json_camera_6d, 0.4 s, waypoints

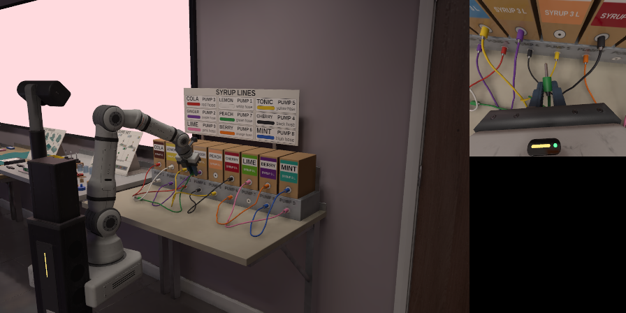R -202 80 1943, 23 73 64, 90 10 -43, 17. Base. Camera 639, 0 -98 -20
{"arm": {"position": [-0.202, 0.080, 1.943], "rotation": [0.377, -0.674, 0.635, 0.898, 0.098, -0.428], "gripper": 0.017}, "base": [0.000, 0.000, 0.000]}

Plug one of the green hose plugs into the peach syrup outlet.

{"arm": {"position": [-0.144, 0.110, 2.009], "rotation": [0.517, -0.657, 0.548, 0.790, 0.120, -0.601], "gripper": 0.000}, "base": [0.001, 0.000, -0.001]}
